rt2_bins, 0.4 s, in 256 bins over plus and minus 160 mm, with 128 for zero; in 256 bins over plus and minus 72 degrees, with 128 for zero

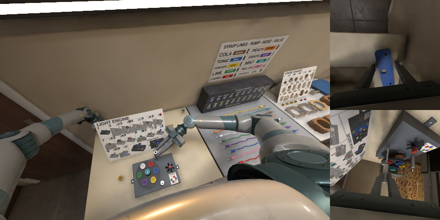R 356 -43 170, -30 85 -43, -94 -33 0, 18. L 704 293 14, 4 -22 -97, 99 17 0, 72. Base. Camera 129 -22 812, 62 -18 -76, -28 -96 0

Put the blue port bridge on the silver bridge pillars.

0 128 128 128 128 128 128 235 128 128 128 128 128 128 168 128 128 128
